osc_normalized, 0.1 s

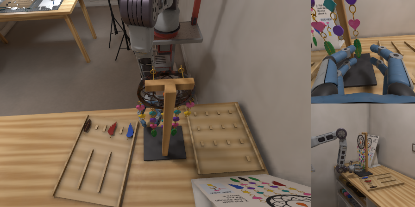R 820 -127 907, 99 -4 -12, -5 -100 -3, 34, tips 19 -25 146, 18 25 146, -18 25 147, -18 -25 146. Base. Camera 1146 -105 1551, -56 1 -83, 6 100 -2

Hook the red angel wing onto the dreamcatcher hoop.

[-0.005, -0.069, -0.004, -0.002, 0.083, -0.043, 0.43, 0.000, 0.000, 0.000, 0.000, 0.000, 0.000, 0.000, 0.000, 0.000, 0.000, 0.000, 0.000, 0.000, 0.000, 0.000]
